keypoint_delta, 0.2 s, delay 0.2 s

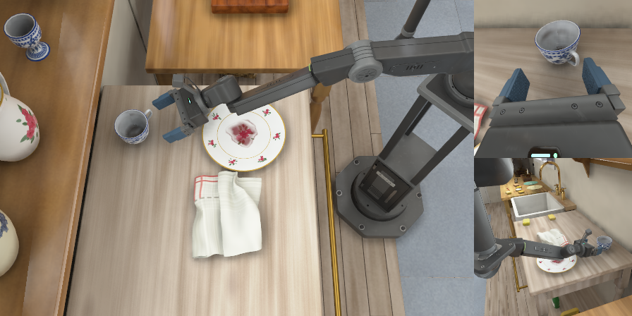R -209 988 542, -90 31 -32, -33 1 94, 94. Camera 1039, -2 92 40, 100 2 0

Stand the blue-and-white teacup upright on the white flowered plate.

R490510498500500500501499500
